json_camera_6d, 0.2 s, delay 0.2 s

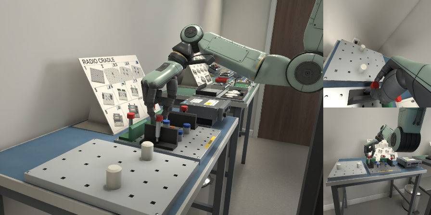R -9 21 793, -7 97 23, -83 7 -56, 9, tips 20 36 148, 21 75 150, 8 54 76, -13 52 68. Base. Camera 1157, 5 -97 -24
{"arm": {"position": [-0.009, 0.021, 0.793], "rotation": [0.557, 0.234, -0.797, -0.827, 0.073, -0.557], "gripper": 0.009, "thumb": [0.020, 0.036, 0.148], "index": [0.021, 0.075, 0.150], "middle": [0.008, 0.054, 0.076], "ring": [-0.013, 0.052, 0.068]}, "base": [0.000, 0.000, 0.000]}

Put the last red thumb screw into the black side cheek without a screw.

{"arm": {"position": [-0.009, 0.030, 0.795], "rotation": [0.556, 0.237, -0.796, -0.827, 0.070, -0.557], "gripper": 0.000, "thumb": [0.021, 0.054, 0.143], "index": [0.024, 0.058, 0.145], "middle": [0.008, 0.054, 0.076], "ring": [-0.013, 0.052, 0.068]}, "base": [0.000, 0.000, 0.001]}
